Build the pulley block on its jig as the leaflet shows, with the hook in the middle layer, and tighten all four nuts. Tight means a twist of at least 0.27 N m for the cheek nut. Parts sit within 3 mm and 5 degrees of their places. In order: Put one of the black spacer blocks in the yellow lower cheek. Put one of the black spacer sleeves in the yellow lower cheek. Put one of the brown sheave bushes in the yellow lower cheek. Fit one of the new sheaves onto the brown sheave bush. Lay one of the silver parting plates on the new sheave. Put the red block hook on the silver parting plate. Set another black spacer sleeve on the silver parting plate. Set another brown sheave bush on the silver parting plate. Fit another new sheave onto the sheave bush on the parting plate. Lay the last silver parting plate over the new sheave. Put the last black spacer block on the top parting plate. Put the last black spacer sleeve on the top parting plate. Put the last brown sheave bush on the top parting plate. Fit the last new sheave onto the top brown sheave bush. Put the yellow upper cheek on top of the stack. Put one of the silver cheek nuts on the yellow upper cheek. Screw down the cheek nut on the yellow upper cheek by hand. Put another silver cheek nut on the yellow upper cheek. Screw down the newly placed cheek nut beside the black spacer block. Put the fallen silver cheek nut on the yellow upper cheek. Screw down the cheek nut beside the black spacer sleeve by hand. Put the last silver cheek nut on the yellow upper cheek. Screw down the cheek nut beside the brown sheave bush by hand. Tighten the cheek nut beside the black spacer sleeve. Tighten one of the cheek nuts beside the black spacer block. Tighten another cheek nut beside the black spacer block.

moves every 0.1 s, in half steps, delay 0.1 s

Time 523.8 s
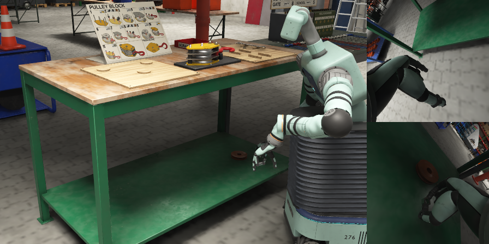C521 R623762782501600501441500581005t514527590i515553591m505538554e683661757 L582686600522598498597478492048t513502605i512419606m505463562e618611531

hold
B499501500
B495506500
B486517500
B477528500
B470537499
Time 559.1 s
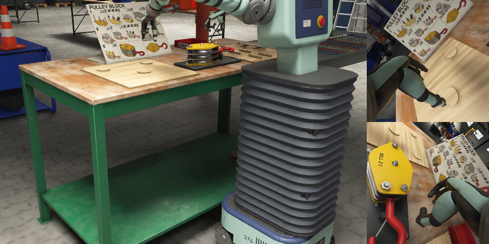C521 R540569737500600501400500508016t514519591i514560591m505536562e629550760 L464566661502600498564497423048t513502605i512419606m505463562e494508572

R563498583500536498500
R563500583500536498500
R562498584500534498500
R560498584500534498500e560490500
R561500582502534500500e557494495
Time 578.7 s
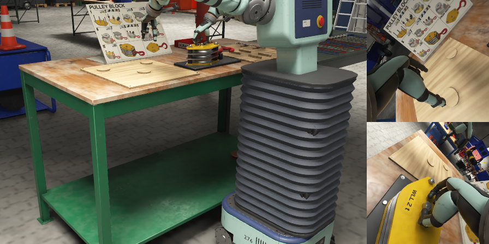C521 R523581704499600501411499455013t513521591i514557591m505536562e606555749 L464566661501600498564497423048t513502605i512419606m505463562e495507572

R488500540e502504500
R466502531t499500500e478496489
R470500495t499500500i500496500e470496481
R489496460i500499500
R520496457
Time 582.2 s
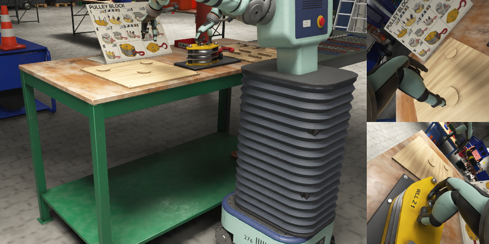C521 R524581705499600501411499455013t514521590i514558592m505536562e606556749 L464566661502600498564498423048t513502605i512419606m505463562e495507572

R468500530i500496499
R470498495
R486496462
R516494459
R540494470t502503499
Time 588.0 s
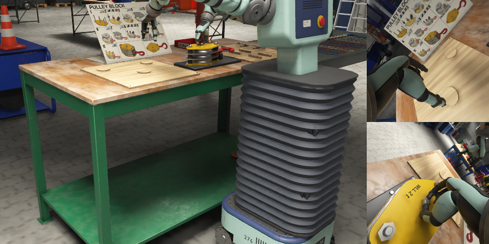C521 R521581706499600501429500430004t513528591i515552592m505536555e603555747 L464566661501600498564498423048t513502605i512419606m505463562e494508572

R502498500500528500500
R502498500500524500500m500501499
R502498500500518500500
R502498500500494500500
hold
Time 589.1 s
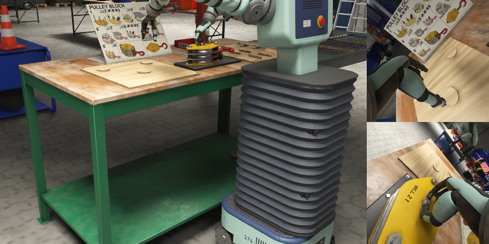C521 R521581706499600501419500441004t513528591i515552592m505537553e604554748 L464566661501600498564497423048t513502605i512419606m505463562e494508572

R502496499500516500500
R502498500500516502500
R502498500500518502500
R502498500500516500500
R502498500500512500500
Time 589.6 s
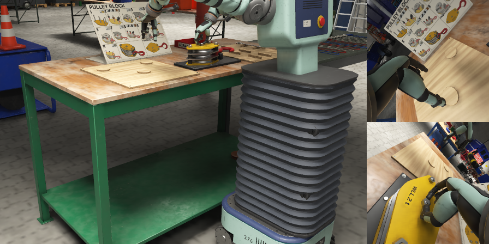C521 R522581706498600501412499453005t511528591i515553593m505537553e605554749 L464566661501600498564497423048t513502605i512419606m505463562e494508572

R502498500500508500500t509527477m500501499
R502498500500506500500
R502498500500506500500
R502498500500508500500
R502498500500508500500
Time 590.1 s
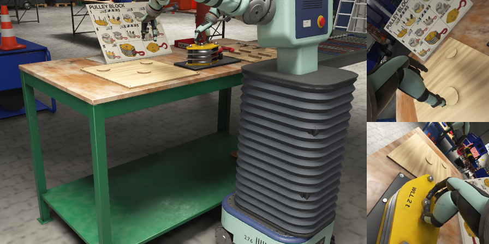C521 R522581706499600501409499459005t510528591i516553593m505538552e605554749 L464566661502600498564497423048t513502605i512419606m505463562e494508572

R501498502500506500500
R501498502500506500500
R501498502502508500500t511528477
R501498502502508500500
R501498502500508500500
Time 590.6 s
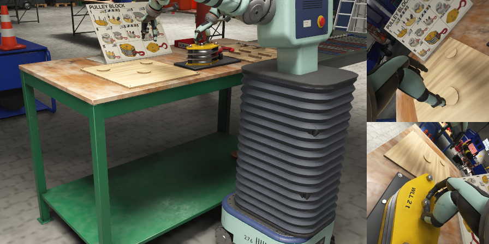C521 R522581706499600501407500463005t510528591i516553593m505538552e605554749 L464566661501600498564497423048t513502605i512419606m505463562e494508572

R501498502500508500500
R501498502500508500500
R502498500500500500500
hold
hold
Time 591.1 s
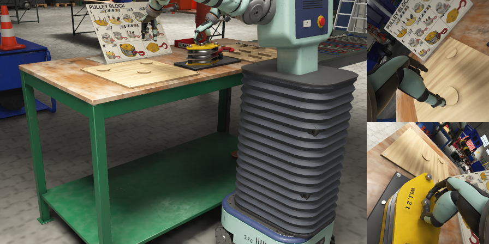C521 R522581706499600501406500466005t511527591i516552593m505538552e605554749 L464566661501600498564497423048t513502605i512419606m505463562e494508572

hold
hold
R502496500500508500500
R502496500500516500500
R502496500500518502500
R502496500500518502500t511528476i507472475
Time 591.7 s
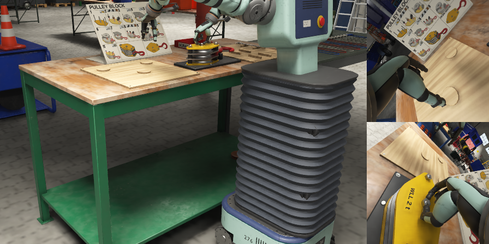C521 R522581706499600501404500471005t510527591i516552593m505538552e605553749 L464566661502600498564497423048t513502605i512419606m505463562e494508572

hold
R502496500500506500500
R502498500500500500500
hold
hold
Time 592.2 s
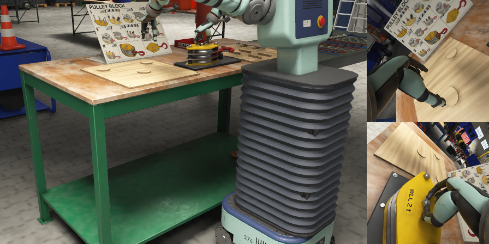C521 R522581706499600501403500476005t510527591i516553593m505538552e605553749 L464566661501600498564497423048t513502605i512419606m505463562e494508572

Rt512528475
hold
Rt511525481i505475480
Rt505511495i501489495
Rt500499500i500501500
Rt500499500
Rt500498500i500503500
Rt500497500i500503500
Rt500494500i499505500m500500501
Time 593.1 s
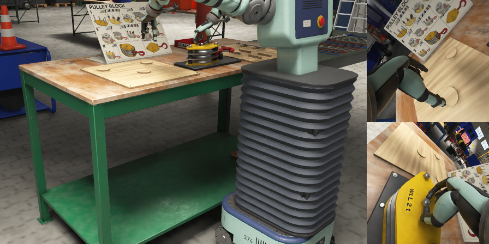C521 R522581706499600501403500476008t510525591i516554593m505538552e605553749 L464566661502600498564497423048t513502605i512419606m505463562e494508572

Rt502492500i499506499m500499504
Rt503495500i499504499m500500505
Rt503498500i499502499m500500505
Rt502500500m500500505
R504494499m500499504
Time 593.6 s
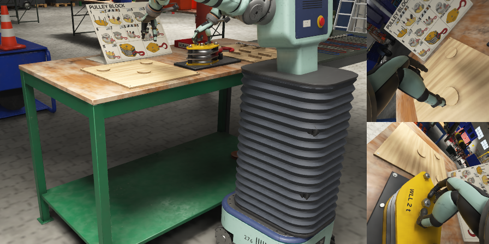C521 R522581706499600501403499476017t513519591i514560592m505538558e605553749 L464566661502600498564497423048t513502605i512419606m505463562e494508572

R504492499t501500500m500499504
R504488501
R502484500
R499478496500494500500
R492472490500488500500
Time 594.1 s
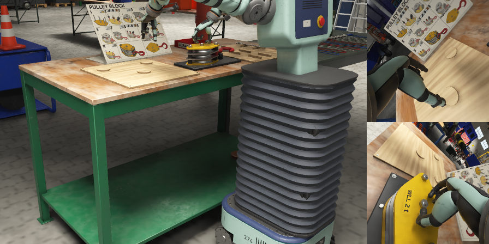C521 R522578706499600501403500475017t514519591i514560592m505537562e605551750 L464566661501600498564497423048t513502605i512419606m505463562e494508572

R478476480500480500500
R466486471500474500500
R461492464500472502500
R464496463500472502500
R468506468500472502500
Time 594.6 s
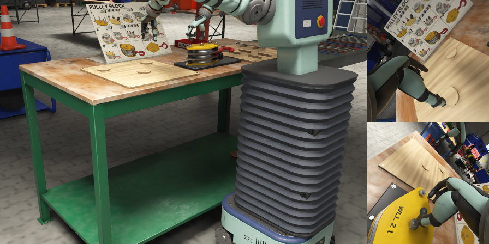C521 R512575698499600501412500452017t514519591i514560592m505537562e594548743 L464566661502600498564497423048t513502605i512419606m505463562e494508572

R473518473501472502500
R485524484501480502500
R496526493500488500500
R502516499
R504504501
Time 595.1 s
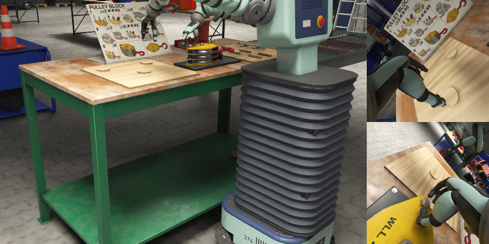C521 R507581694499600501421500439017t514519591i514560592m505537562e590551737 L464566661502600498564497423048t513502605i512419606m505463562e494508572

hold
hold
R502496499
hold
hold
R504496499
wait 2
R502496499500496500500t500502500i500498500
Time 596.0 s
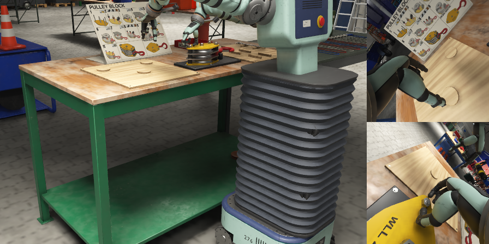C521 R507581694499600501421500439017t514519591i514560592m505537562e590552737 L464566661502600498564497423048t513502605i512419606m505463562e494508572

R502498499500492502500t501505500i501495500
R502498500
R502496500500498500500i501495500
Rt500502500i500495500
Ri500495500
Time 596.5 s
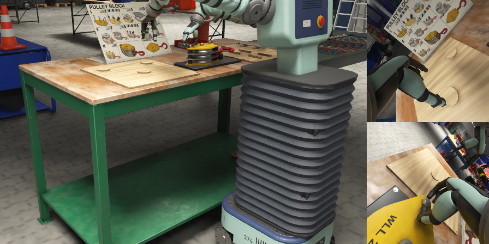C521 R507581694498600501423499436009t515523591i515554592m505537562e590552737 L464566661502600498564497423048t513502605i512419606m505463562e494508572

Rt500502500i500495500
Rt500503500i500500499
R504498501t500501499i500499499
Rt501511494i502488493m500500499
Rt503521487i505478485m500500497
Rt504527480i507473476
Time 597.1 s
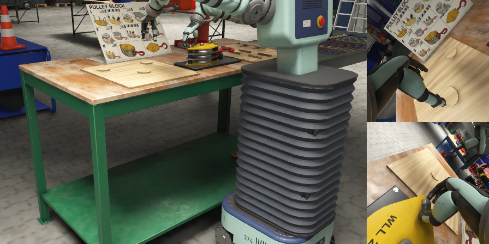C521 R507581694499600501423499436005t514526590i515552591m505537562e590552737 L464566661502600498564497423048t513502605i512419606m505463562e494508572

Ri507473477m500500497
Rt504528479i507472476m500500497
hold
Ri507472475m500500497
R502498499500506500500
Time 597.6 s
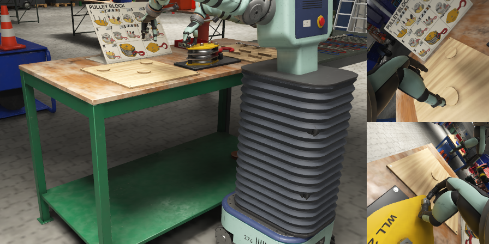C521 R507581694498600501423499436004t515527591i515552592m506537557e590552737 L464566661501600498564497423048t513502605i512419606m505463562e494508572

R502498499500518500500
R502500500500526500500m500500498
R502500500500528500500
R502498500500528500500
R502498500500530502500m500501498
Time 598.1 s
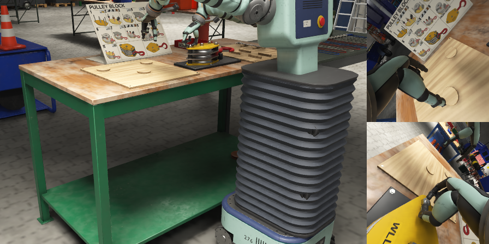C521 R507581694499600501411500454004t515527591i515552592m506537554e591551738 L464566661501600498564497423048t513502605i512419606m505463562e494508572

R502498500500530502500
R502498500500528500500
R500500500500528500500
R500500500500528500500
R501500502500528500500
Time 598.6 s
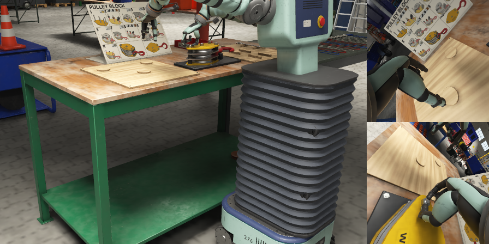C521 R508581694499600501403499478005t515527591i515552592m506538553e591550739 L464566661501600498564498423048t513502605i512419606m505463562e494508572

R502500500500528500500
R500500500500528500500e494506490
R502500500500528500500
R502500500500528500500
R500500500500528500500
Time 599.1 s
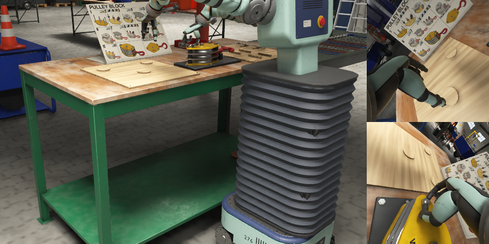C521 R508581694499600501400499504005t514527591i515552592m506538553e590550737 L464566661501600498564497423048t513502605i512419606m505463562e494508572

R502500500500528500500
R502500500500528500500
R502500500500530500500
R502500500500530500500
R502500500500528500500
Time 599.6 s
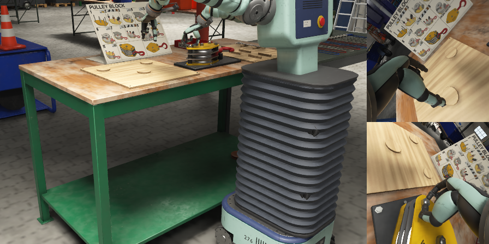C521 R508581694500600501405499531005t514527591i515552592m506538553e587549735 L464566661501600498564497423048t513502605i512419606m505463562e494508572

R502500500500528500500
R502500500500528500500
R502500500500528500500
R502500500500528500500
R502500500500528498500
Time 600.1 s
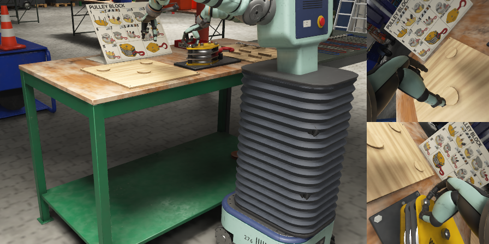C521 R509581694500600501417499555005t513527591i515552592m506538553e584549731 L464566661501600498564497423048t513502605i512419606m505463562e494508572

R502500500500528498500
R502500500500530500500
R502500500500530500500
R502500500500528500500
R502500500500528500500e486484480
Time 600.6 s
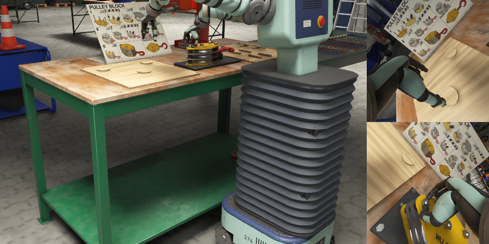C521 R509581693500600501437499577005t513527591i515552592m506538553e580547725 L464566661501600498564498423048t513502605i512419606m505463562e494508572

R502500500500528498500e483470484
R502498500500522498500
R502498500500512500500
hold
hold
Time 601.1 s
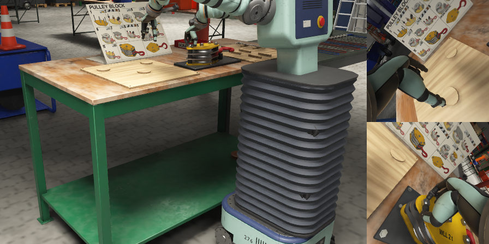C521 R509581693500600501449499586005t513527591i515552592m506538553e577543722 L464566661501600498564497423048t513502605i512419606m505463562e494508572

Rt505522485i505476483
Rt502509496i502490496
Rt500499500i500501500
Rt500499500
Rt500498500i499503500
Rt500498500i499503500
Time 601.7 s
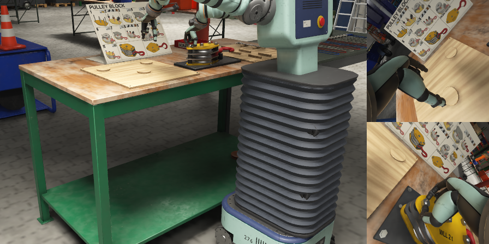C521 R509581693500600501449499586007t513525591i515553592m506538553e577543722 L464566661501600498564497423048t513502605i512419606m505463562e494508572

Rt500494500i499506500m500500501
Rt500492499i499506499m500499505
Rt501494499
Rt501498500m500500505
Rt501501500m500500505
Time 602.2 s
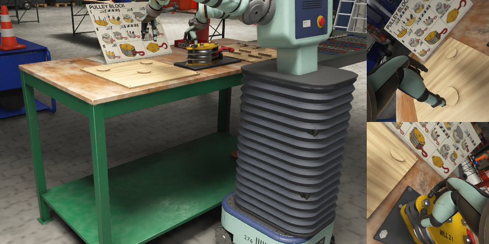C521 R509581693501600501450499586018t513517590i514559592m506537557e577543722 L464566661501600498564497423048t513502605i512419606m505463562e494508572

hold
Rm500499503
hold
Rm500500501
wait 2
R500498500e496488499
R498498500500494500500e498480501
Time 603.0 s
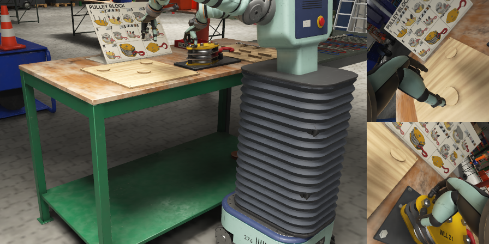C521 R509581693501600501449499586017t514519590i514560592m506537562e577543722 L464566661502600498564497423048t513502605i512419606m505463562e494508572

R498496500500470500500e510490521
R502496500500444500500
R504498501500432500500
R504496501500430500500
R504496501498430500500
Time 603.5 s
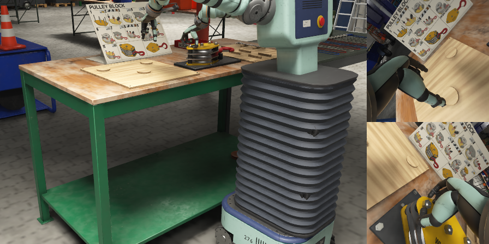C521 R508581694501600502422499563017t514519590i514560591m506537562e581542729 L464566661502600498564497423048t513502605i512419606m505463562e494508572

R502496500498430500500
R502496500500430502500
R504498499500430502500
R504498499498430500500
R502498500498430500500
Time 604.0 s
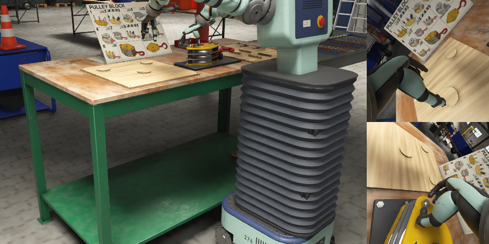C521 R507581694499600502400499494017t514519590i514560591m506537562e590547739 L464566661502600498564497423048t513502605i512419606m505463562e494508572

R501496502498430500500
R502496500498430500500
R504498499500430500500
R504498501500430502500
R502498499500430500500
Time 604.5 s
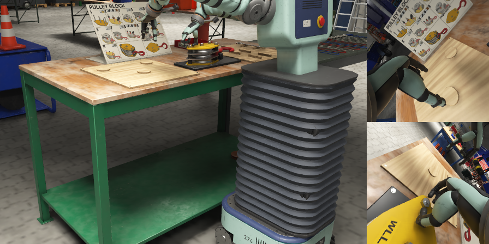C521 R507581694499600501421500438017t514519590i514560591m506537562e590548739 L464566661501600498564497423048t513502605i512419606m505463562e494508572

R502498499500436500500
R502496499500460502500
hold
hold
hold
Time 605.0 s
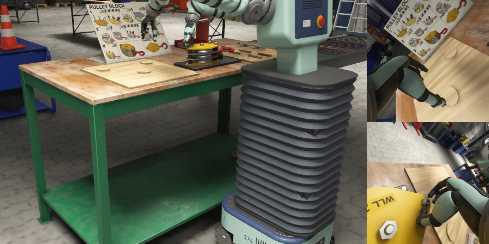C521 R506581694498600500456499410017t514519590i514560591m506537562e585547733 L464566661502600498564497423048t513502605i512419606m505463562e494508572

hold
R504498501
hold
R504498501
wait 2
R504496501500490498500t500502500i500497500
R504496499500480498500t501505500i500495500
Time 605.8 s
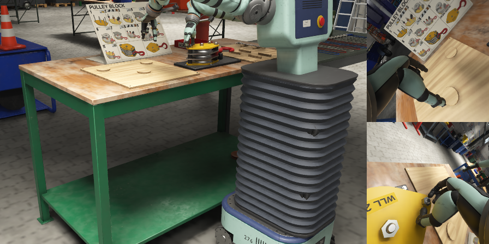C521 R507582694498600500456499410017t514519590i514560591m506537562e585547733 L464566661502600498564497423048t513502605i512419606m505463562e494508572

R502498499500486500500
Ri501495500
Ri500495500
Rt500502500i500495500
Rt500502500i500495500
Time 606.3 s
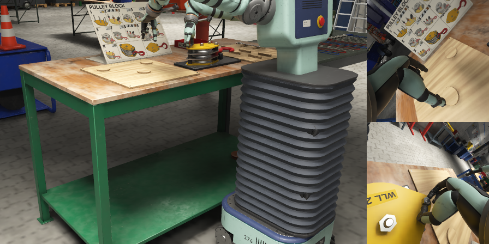C521 R506582694499600500464499407009t515524590i515553592m506537562e583546731 L464566661502600498564497423048t513502605i512419606m505463562e494508572

Rt500503500i500499500
Rt500503500
Rt500504500i500501499
hold
Rt500503500
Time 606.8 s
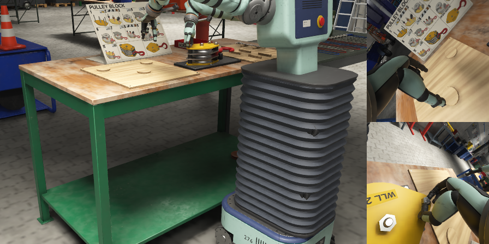C521 R506582694499600500464500407005t515527590i515553592m506537562e583546731 L464566661502600498564497423048t513502605i512419606m505463562e494508572

Rt500499500
Rt501510494i502488494m500500499
R504496499t503521486i505479486m500500497
Rt505528478i507474478
Rm500500497
Rt505529477i507473478m500500497
Ri507473477
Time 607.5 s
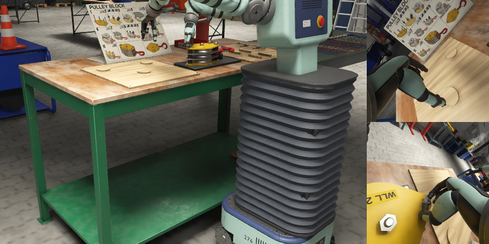C521 R507582694499600500464500407004t515528591i515553591m506537559e583546731 L464566661502600498564497423048t513502605i512419606m505463562e494508572

Rm500500497
hold
hold
R504496499500510500500m500500498
R504496499500522500500
R504496499500528502500
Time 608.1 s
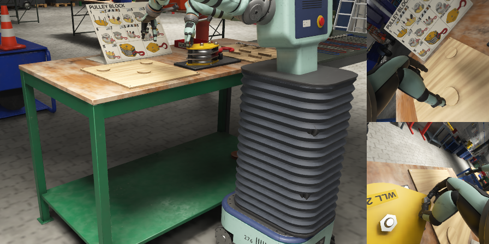C521 R507582694499600500461500408004t515529591i515553592m506537555e584547731 L464566661502600498564497423048t513502605i512419606m505463562e494508572

R504496501500530502500m500501498
R502496500500528500500
R502496500500528500500
R502496500500528500500
R502496500500526500500
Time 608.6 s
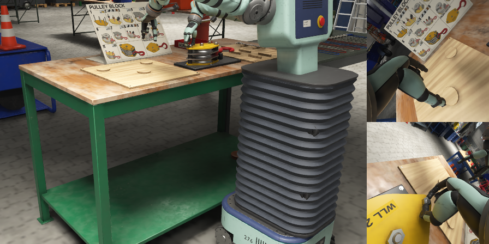C521 R507582694498600501438500421004t513529591i515553592m506538553e588548736 L464566661501600498564497423048t513502605i512419606m505463562e494508572

R502496500500520500500
R502496500500514500500
R502496500500510500500
R502496500500510500500
R502496500500498500500
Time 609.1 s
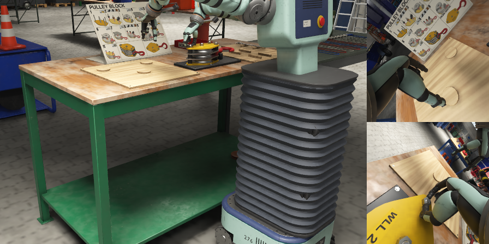C521 R507582694499600501426499433004t513529591i515553592m506538553e590548738 L464566661502600498564497423048t513502605i512419606m505463562e494508572

R502496499500494500500
hold
hold
hold
R502496499500508500500
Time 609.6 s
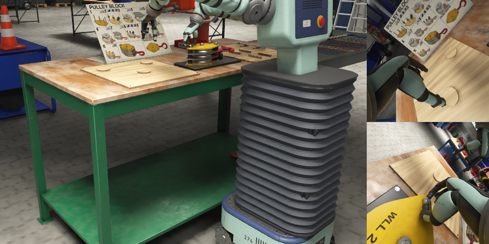C521 R507582694499600501426499432004t513529591i515553592m506538553e590548738 L464566661501600498564497423048t513502605i512419606m505463562e494508572

R504496499500514500500
R504496501500516500500
R502496500500518500500
R502496500500518500500
R502496500500518500500
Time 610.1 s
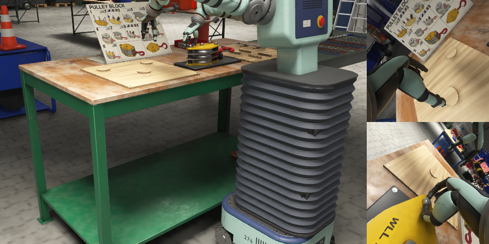C521 R507582694499600501417499444004t512529591i515553592m506538553e591547740 L464566661501600498564497423048t513502605i512419606m505463562e494508572

R502496500500518500500
R504496501500516500500
R502496500502516500500
R502496500502518500500
R502496500500514500500t508528476
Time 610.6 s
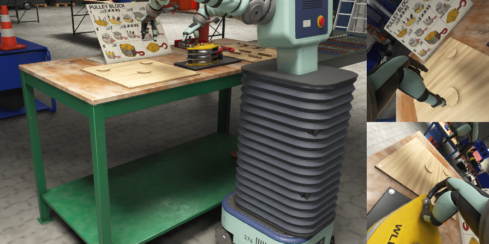C521 R508582694499600501410499457004t512529591i515553592m506538553e592546741 L464566661501600498564497423048t513502605i512419606m505463562e494508572

R502496500500508500500
R502496500500508500500
R502496500500508500500
R502496500500506500500
R502496500500506500500
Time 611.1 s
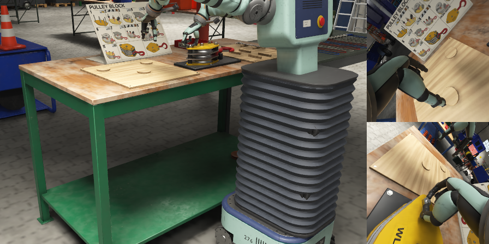C521 R508582694499600501407499462004t512529591i515553592m506538553e592546741 L464566661501600498564497423048t513502605i512419606m505463562e494508572

R502496500500508500500
R502496500500508500500
R502496500500508500500
R504496501500508500500
R504496501500506500500t509528475
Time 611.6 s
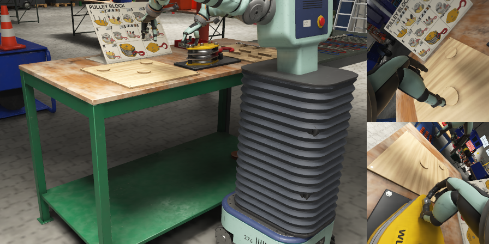C521 R508582694499600501406499467004t512529591i515554592m506538553e592546741 L464566661501600498564497423048t513502605i512419606m505463562e494508572

R504496501500508500500
R504496501500508500500
R504496501500508500500
R504496501500508500500
R504496501500508500500
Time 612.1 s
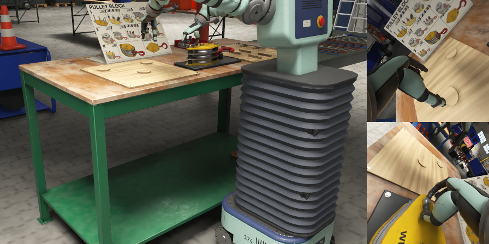C521 R508582694499600501404499472004t512529591i516554592m506538553e592546741 L464566661502600498564497423048t513502605i512419606m505463562e494508572

R504496501502508500500
R504496501502508500500
R504496501500508500500
hold
R504496501500506500500
